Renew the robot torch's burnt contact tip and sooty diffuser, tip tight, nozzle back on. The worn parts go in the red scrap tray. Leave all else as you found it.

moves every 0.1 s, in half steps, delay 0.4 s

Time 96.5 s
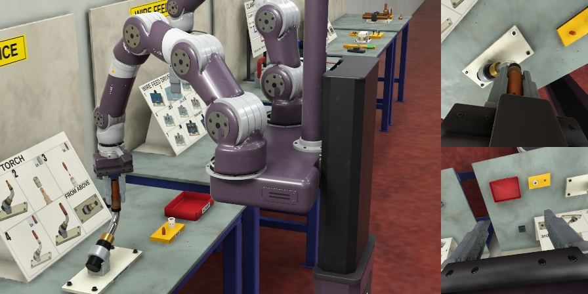C518 R473616730500600500463500407094e522524694 L429675664500600500594500534025e458561637

hold
L500492498500490500500
L500488498500482500500
L500486498500480502500
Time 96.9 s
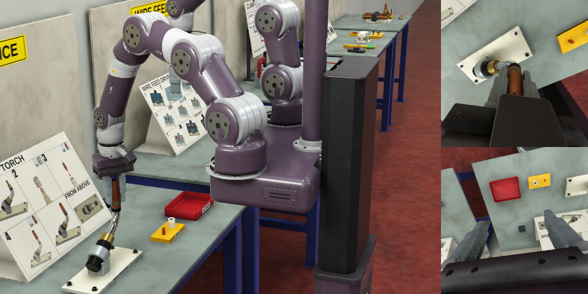C518 R473616730500600500463500407094e522524694 L429675664500600500589500547025e458561637

L500484498500478502500
L500484498500478502500
L500486498500480500500
L500488498500480500500
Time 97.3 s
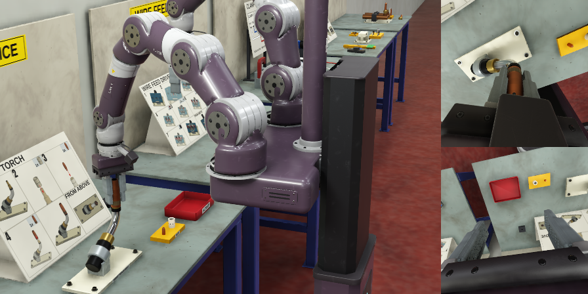C518 R473616730500600500463500407094e522524694 L429675664501600500584499554025e458561637

L502490498500480500500
L502492498500480502500
L502494498500480500500
L502496498500488500500
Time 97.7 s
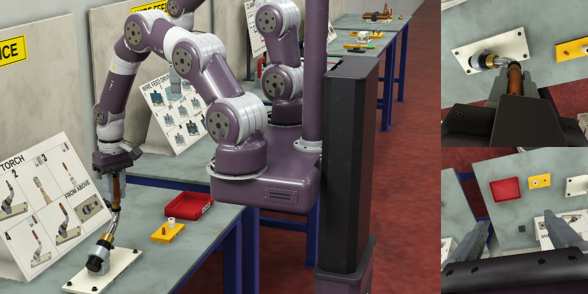C518 R473616730500600500463500407094e522524694 L429673664500600500574500567025e459559636

hold
L502498498
hold
L502496498
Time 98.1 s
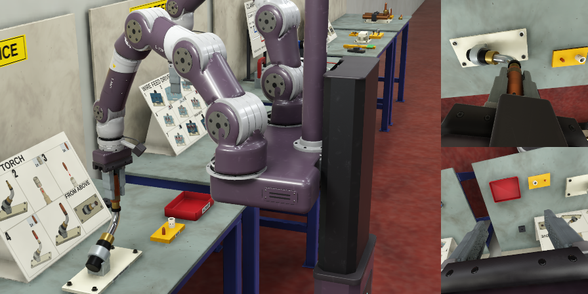C518 R473616730500600500463500407094e521524694 L429672664500600500565500576025e459558636

L502492498
L502484498
L502476498
L502470498
L502464496
L502460498
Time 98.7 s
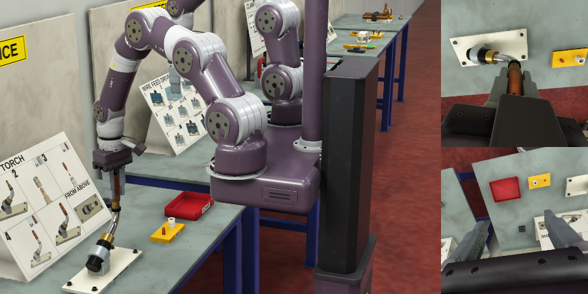C518 R473616730500600500463500407094e522524694 L429671664500600500563500577025e460558636

L502458498
L500458498
L500462498
L502470498
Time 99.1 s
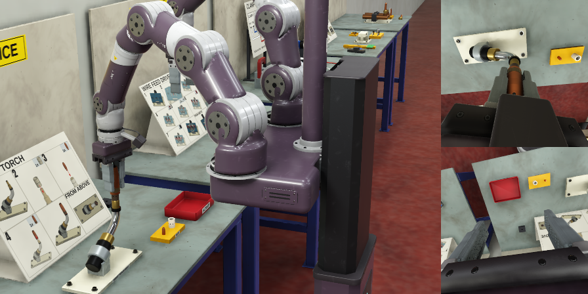C518 R473616730500600500463500407094e522524694 L429666664500600500564500577025e462553634

L504478498
L502482500
L502488500
hold
